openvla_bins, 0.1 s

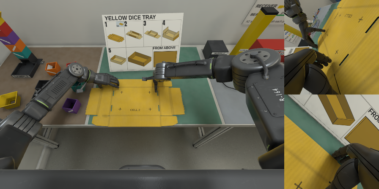R 74 -59 757, 0 62 79, 0 -79 62, 81, tips 12 -11 103, 17 89 104, 4 90 105, -10 90 102, -24 88 86. L -183 -43 747, 12 29 95, -99 7 11, 81, tips 11 12 103, 18 -89 104, 4 -89 106, -11 -90 102, -24 -88 86. Base. Head 0 57. Camera 1425, 0 -54 -84

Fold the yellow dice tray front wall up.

129 129 128 128 128 128 255 128 128 128 128 128 128 128 128 128 128 128 128 128 128 128 128 129 128 128 128 128 255 128 128 128 128 128 128 128 128 128 128 128 128 128 128 128 128 128 128 128 128
